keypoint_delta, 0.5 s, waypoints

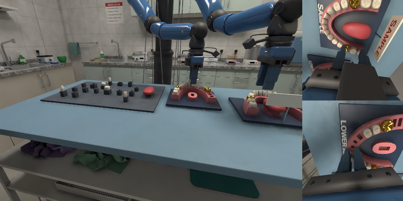R 209 179 684, 0 100 0, -2 0 -100, 13. L 394 134 470, 0 100 0, -23 0 -97, 37. Base. Camera 1151, 0 38 92, 100 0 0

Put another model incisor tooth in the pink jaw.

R500514501500500514499499484 L500500500 B500500500
